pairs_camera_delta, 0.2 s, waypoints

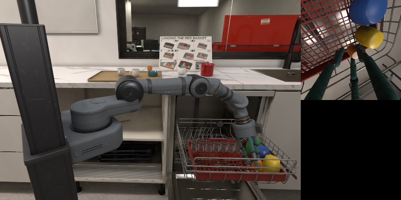R 498 294 867, 30 95 7, 90 -31 31, 44. Base. Camera 958, 0 -94 -33

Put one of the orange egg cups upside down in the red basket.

position x=-1 y=+16 z=+6 rotation rx=+0.0 ry=+0.5 rz=+0.2 grip=-9 | base forward=+0 left=+0 turn_left=+0.0
